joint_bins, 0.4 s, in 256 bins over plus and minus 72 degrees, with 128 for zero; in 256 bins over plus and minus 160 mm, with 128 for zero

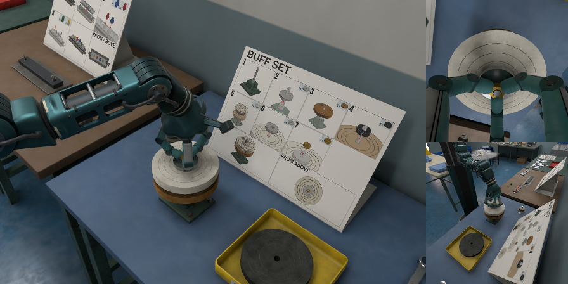R joints -7 17 83 10 -61 164, 540 77 140, 0 1 -100, -93 -36 0, 12, tips 0 -14 135, 13 7 135, -12 7 135. Torso joints 842. Base. Camera 384 -525 726, 26 71 -65, 94 -33 2

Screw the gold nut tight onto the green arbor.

127 128 128 125 129 133 0 128 128 128 128 128 128 128 128 128 128 128 128 128
